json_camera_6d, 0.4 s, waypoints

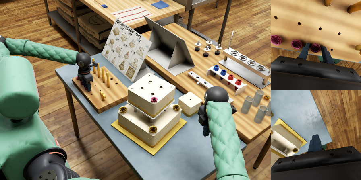R 302 184 1135, -1 75 66, 36 62 -70, 0. L -303 -17 1670, -1 75 66, 58 54 -61, 42. Base. Camera 1151, 1 -75 -66
{"right": {"position": [0.302, 0.184, 1.135], "rotation": [0.934, -0.229, 0.274, 0.357, 0.623, -0.696], "gripper": 0.000}, "left": {"position": [-0.303, -0.017, 1.670], "rotation": [0.812, -0.377, 0.445, 0.583, 0.542, -0.606], "gripper": 0.042}, "base": [0.000, 0.000, 0.000]}

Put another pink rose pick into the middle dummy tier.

{"right": {"position": [0.302, 0.184, 1.135], "rotation": [0.934, -0.229, 0.274, 0.357, 0.624, -0.696], "gripper": 0.000}, "left": {"position": [-0.303, -0.016, 1.670], "rotation": [0.812, -0.377, 0.445, 0.583, 0.542, -0.606], "gripper": 0.017}, "base": [0.000, 0.000, 0.000]}
